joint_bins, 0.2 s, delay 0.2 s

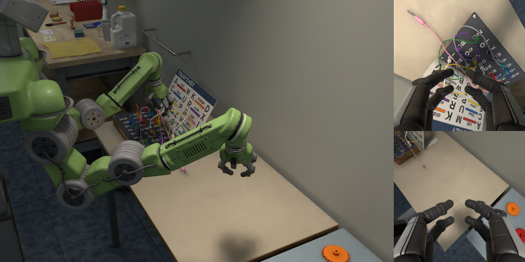R joints 30 18 90 12 90 -143 82, 585 -338 303, 34 40 -85, 76 -65 0, 21, tips 19 -18 147, 18 19 147, -18 18 147, -18 -19 147. L joints 7 7 72 48 49 -146 -3, 593 297 209, 22 18 -96, -64 77 0, 21, tips 18 19 147, 18 -18 147, -18 -18 147, -18 19 146. Torso joints 678. Base. Camera -28 -1268 1051, 39 78 -49, 89 -45 1

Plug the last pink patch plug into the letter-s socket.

128 128 128 128 128 128 128 42 128 128 128 128 128 128 128 128 128 128 128 128 117 145 130 89 137 131 180 43 128 128 128 128 128 128 128 128 128 128 128 128 128 128 128 128
